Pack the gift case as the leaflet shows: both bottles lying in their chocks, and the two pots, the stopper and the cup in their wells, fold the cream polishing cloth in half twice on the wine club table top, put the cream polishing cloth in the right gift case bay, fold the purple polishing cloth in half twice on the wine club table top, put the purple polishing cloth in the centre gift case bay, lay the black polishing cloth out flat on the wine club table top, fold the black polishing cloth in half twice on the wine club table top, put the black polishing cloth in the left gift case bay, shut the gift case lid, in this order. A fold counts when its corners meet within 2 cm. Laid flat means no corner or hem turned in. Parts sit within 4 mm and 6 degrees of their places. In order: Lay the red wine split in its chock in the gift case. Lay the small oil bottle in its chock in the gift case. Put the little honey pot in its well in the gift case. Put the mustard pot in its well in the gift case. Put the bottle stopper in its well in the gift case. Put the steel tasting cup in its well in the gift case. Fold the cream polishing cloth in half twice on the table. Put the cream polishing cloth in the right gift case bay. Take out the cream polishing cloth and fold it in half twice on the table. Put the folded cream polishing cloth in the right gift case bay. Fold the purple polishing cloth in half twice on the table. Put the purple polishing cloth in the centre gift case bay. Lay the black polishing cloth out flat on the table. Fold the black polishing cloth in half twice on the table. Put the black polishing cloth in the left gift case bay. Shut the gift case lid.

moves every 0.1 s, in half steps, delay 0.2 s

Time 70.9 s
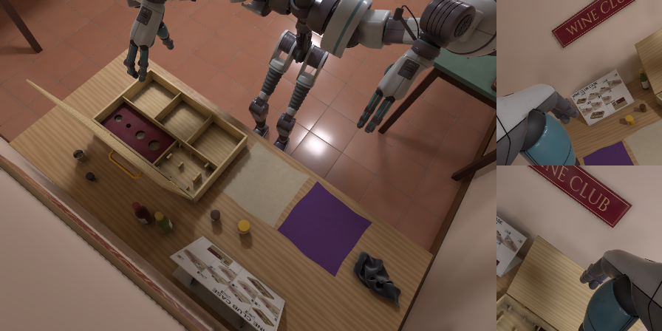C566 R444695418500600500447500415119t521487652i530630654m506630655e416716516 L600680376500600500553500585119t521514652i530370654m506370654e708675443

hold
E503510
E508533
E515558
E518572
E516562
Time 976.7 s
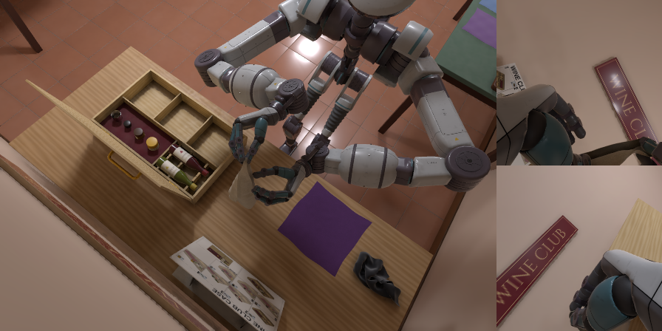C566 R513710348485518403401501515000t521549654i530564655m506564655e483759467 L525737338402482498498500600026t522465653i530419655m505419654e682716347

L472502498
L482520498
L489518498
L499526498
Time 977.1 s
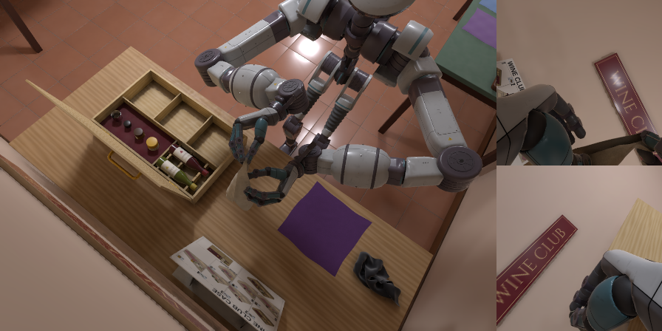C566 R513710348485518403401501515000t521549654i530564655m506564655e483760468 L519737338402483498498500600026t522465653i530419655m505419654e675716347

L503530500
L503524500e496510498
L503516500e497504500
L501506502
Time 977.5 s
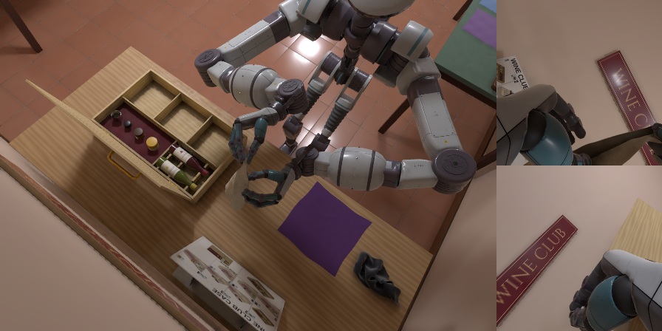C566 R513710348485518403401501515000t521549654i530564655m506564655e483760467 L518743337402483498498500600026t522465653i530419655m505419654e673720346

hold
L500504500
hold
hold
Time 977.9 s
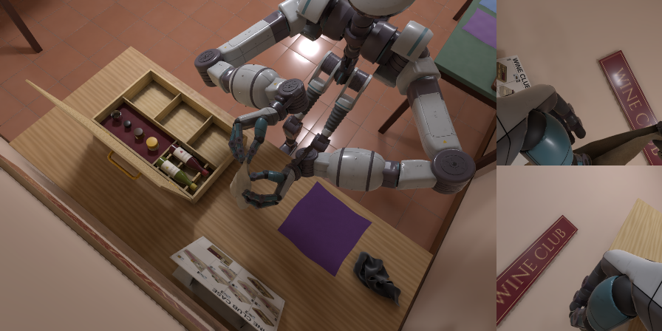C566 R513710348485518403401501515000t521549654i530564655m506564655e483759467 L519744338402483498498500600026t522465653i530419655m505419654e673720346

hold
hold
hold
hold
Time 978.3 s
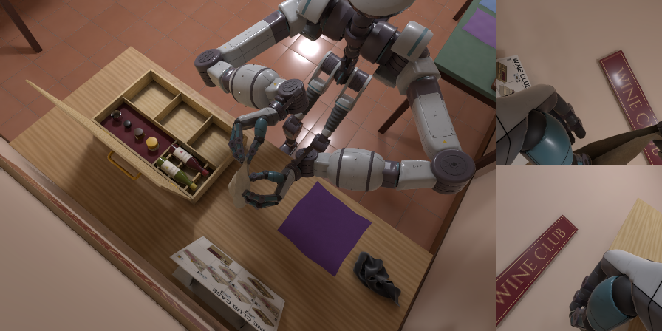C566 R513710348485518403401501515000t521549654i530564655m506564655e483760467 L519744337402483498498500600026t522465653i530419655m505419654e673720346

hold
hold
hold
hold
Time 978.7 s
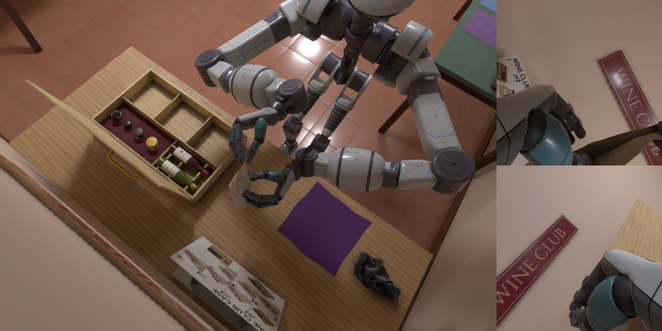C566 R513710348485518403401501515000t521549654i530564655m506564655e483760467 L519744337402483498498500600026t522465653i530419655m505419654e673720346

hold
hold
hold
hold
hold
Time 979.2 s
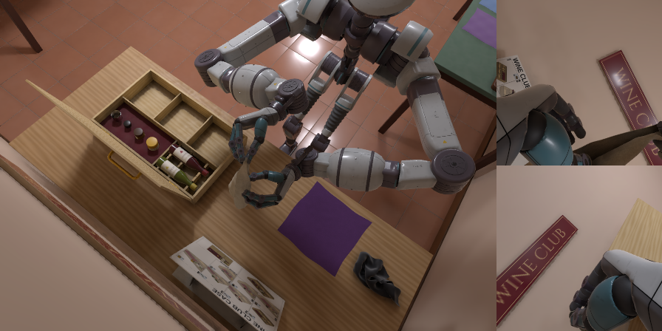C566 R513710348485518403401501515000t521549654i530564655m506564655e483760467 L519744337402483498498500600026t522465653i530419655m505419654e673720346

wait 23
L500514500
L503528500
L506542498
L508546497e499522498
L508552497e494524499
L504552499e494526499
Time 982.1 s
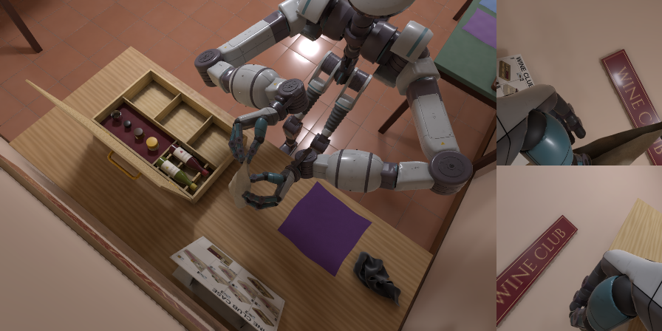C566 R513710348485518403401501515000t521549654i530564655m506564655e483760467 L519749338402483498498500600026t522465653i530419655m505419654e673723346

L504552499e494530499
L503550500e494530499
L504552502e493530500
L506550501e494526502
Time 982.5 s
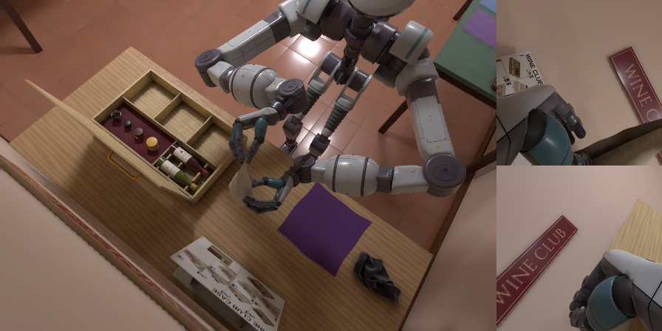C566 R513710348485518403401501515000t521549654i530564655m506564655e483760467 L520759337402483498498501600026t522465653i530419655m505419654e672729346

L506552501e494528502
L506550501e494528502
L504540502e496524501
L504524499501500502500e498514501
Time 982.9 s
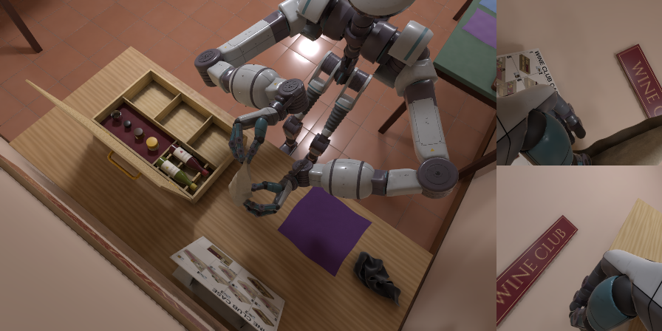C566 R513709348485518403401501515000t521549654i530564655m506564655e483759467 L521769337402482498498501600026t522465653i530419655m505419654e671734346

L503514500
L502504499
hold
hold
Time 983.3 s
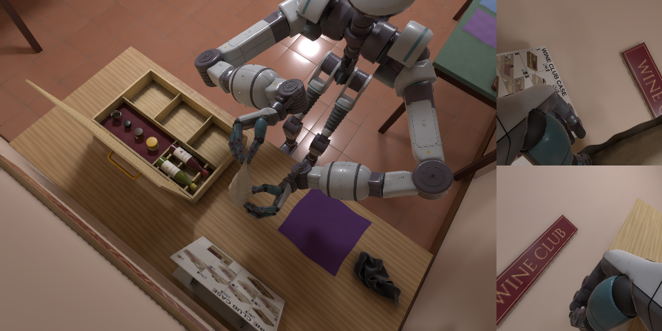C566 R513710348485518403401501515000t521549654i530565655m506564655e483759468 L522776337402482498498500600026t522465653i530419655m505419654e670738346

hold
hold
hold
hold
hold
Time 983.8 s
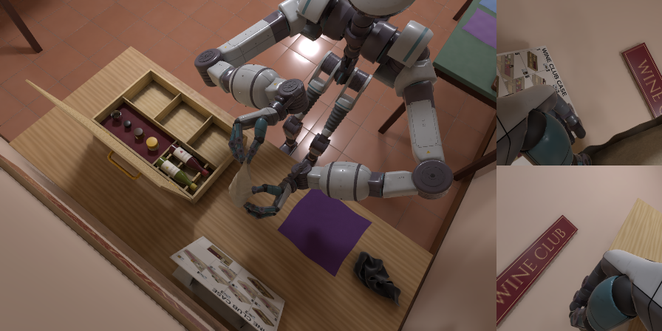C566 R513710348485518403401501515000t521549654i530565655m506564655e483759468 L522776337402482498498500600026t522465653i530419655m505419654e670738346

hold
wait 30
L501500502t500499501i500503500m500501501
L502498503t500497501i500506500m500504501
L504498505t500496500m500505500
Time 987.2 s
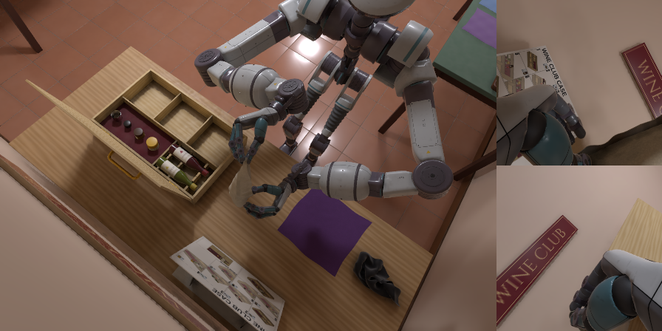C566 R513710348485518403401501515000t521549654i530565655m506564655e483759468 L522776337402482498498500600026t522465653i530419655m505419654e670738346

L505498504t500494500i500506500m500506500
L505500504t500494500i500506500m500506500
L504500505i500506500m500506500
Lt500495500
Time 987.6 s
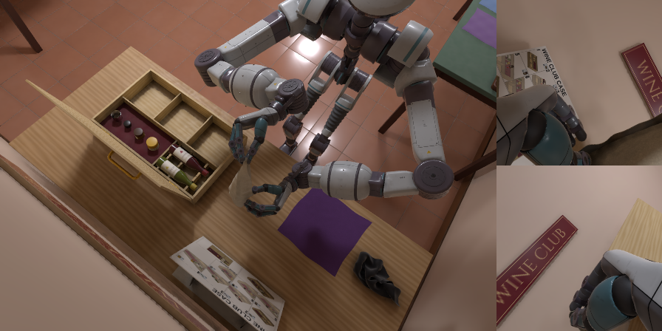C566 R513710348485518403401501515000t521549654i530565655m506564655e483759468 L523775338402482498498500600017t522461653i530425655m505424655e671738346

Lt500497499i500503499m500502499
Lt500493498i500505498m500503499
Lt499498500i500504500m500504500
Lt499497500m500505500
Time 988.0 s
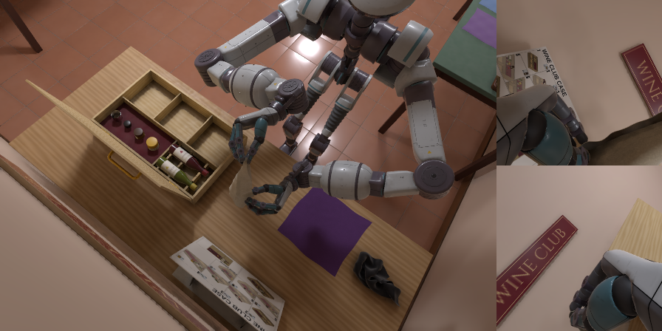C566 R513710348485518403401501515000t521549654i530565655m506564655e483759468 L523775339402482498498500600005t522455653i530431655m505429655e671738346

Li500503501m500505501
Lt500496500i500506500m500505500
Lt500496500m500505500
Lt500495500
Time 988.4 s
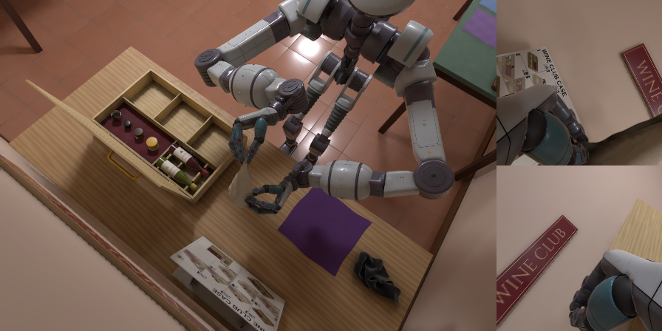C566 R513710348485518403401501515000t521549654i530565655m506564655e483759468 L523775339402482498498500600000t521452653i530434655m505434655e671738346

Lt501497499i500505498m500501499
Lt501492498i500507498m501502499
Lt502487496i499510497m501504498
Lt502483495i499510496m501505498
